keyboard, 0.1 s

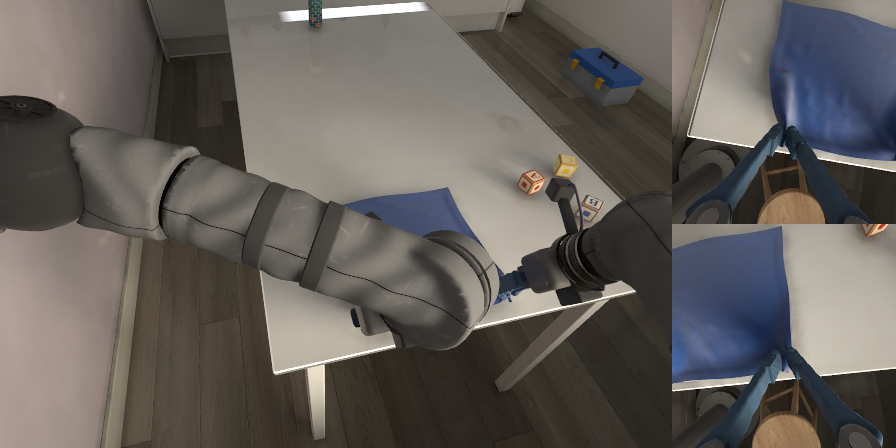R 274 509 315, -11 93 36, 96 2 26, 8. L 71 508 261, -8 93 37, 96 -3 26, 4. Camera 1290, 2 76 65, 100 -2 0

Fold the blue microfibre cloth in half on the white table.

R> x1 L> x4
